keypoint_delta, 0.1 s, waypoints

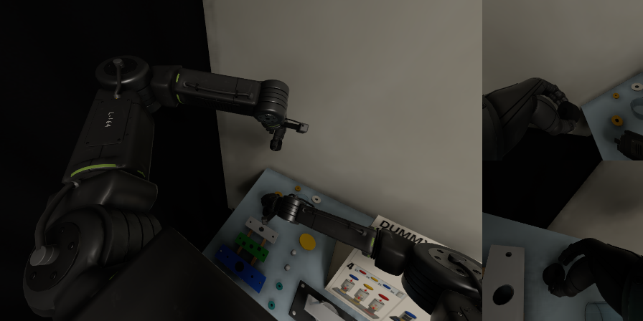R 109 624 315, 0 100 0, -28 0 96, 43, tips 13 12 104, 20 67 105, 5 67 105, -8 34 56, -18 33 50. L 115 335 403, 0 100 0, -43 0 -90, 31, tips 13 -16 104, 20 -59 105, 6 -60 105, -8 -35 47, -18 -35 42. Base. Head 35 46. Camera 657, 0 72 69, 100 0 0

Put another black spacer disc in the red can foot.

R502510500497500510503500490t500505500i500494500m500494500r500500500l500499499 L500500500506500513495500486t500485497i499507499m500508498r500500500l500500500 B500500500 E497500
